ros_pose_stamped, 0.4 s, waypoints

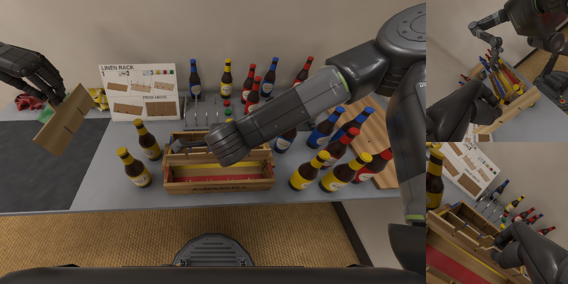R 388 -11 971, 9 -4 -100, 99 7 8, 1, tips 15 38 124, 21 54 125, 4 54 125, -12 49 122, -28 51 109. L 401 397 1151, -1 -11 -99, 3 99 -11, 0, tips 13 -41 124, 16 -55 125, 4 -56 125, -12 -51 122, -28 -53 110. Base. Head 0 52. Camera 76 3 1412, 61 0 -79, 0 -100 0
right_pose: {position: {x: 0.3880, y: -0.0110, z: 0.9706}, orientation: {x: 0.683, y: 0.729, z: 0.016, w: 0.044}}
right_gripper: {position: 0.0007}
right_thumb: {thumb_x: 0.0151, thumb_y: 0.0384, thumb_z: 0.1242}
right_index: {index_x: 0.0212, index_y: 0.0539, index_z: 0.1254}
right_middle: {middle_x: 0.0036, middle_y: 0.0542, middle_z: 0.1251}
right_ring: {ring_x: -0.0124, ring_y: 0.0491, ring_z: 0.1220}
right_little: {little_x: -0.0276, little_y: 0.0513, little_z: 0.1092}
left_pose: {position: {x: 0.4011, y: 0.3969, z: 1.1512}, orientation: {x: -0.016, y: -0.998, z: 0.056, w: 0.003}}
left_gripper: {position: 0.0000}
left_thumb: {thumb_x: 0.0129, thumb_y: -0.0413, thumb_z: 0.1239}
left_index: {index_x: 0.0163, index_y: -0.0555, index_z: 0.1250}
left_middle: {middle_x: 0.0036, middle_y: -0.0556, middle_z: 0.1248}
left_ring: {ring_x: -0.0125, ring_y: -0.0506, ring_z: 0.1219}
left_little: {little_x: -0.0275, little_y: -0.0530, little_z: 0.1095}
base: {forward: 0.0000, left: 0.0000, turn_left: 0.000}
head: {pan: 0.001, tilt: 0.900}

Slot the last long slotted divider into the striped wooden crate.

right_pose: {position: {x: 0.3874, y: -0.0126, z: 0.9644}, orientation: {x: 0.683, y: 0.729, z: 0.020, w: 0.040}}
right_gripper: {position: 0.0004}
right_thumb: {thumb_x: 0.0170, thumb_y: 0.0489, thumb_z: 0.1209}
right_index: {index_x: 0.0207, index_y: 0.0468, index_z: 0.1233}
right_middle: {middle_x: 0.0043, middle_y: 0.0496, middle_z: 0.1229}
right_little: {little_x: -0.0272, little_y: 0.0510, little_z: 0.1091}
left_pose: {position: {x: 0.4010, y: 0.3966, z: 1.1515}, orientation: {x: -0.016, y: -0.998, z: 0.056, w: 0.003}}
left_thumb: {thumb_x: 0.0142, thumb_y: -0.0643, thumb_z: 0.1139}
left_index: {index_x: 0.0201, index_y: -0.0361, index_z: 0.1162}
left_middle: {middle_x: 0.0040, middle_y: -0.0480, middle_z: 0.1212}
left_ring: {ring_x: -0.0125, ring_y: -0.0512, ring_z: 0.1219}
left_little: {little_x: -0.0274, little_y: -0.0530, little_z: 0.1095}
head: {pan: -0.002, tilt: 0.900}
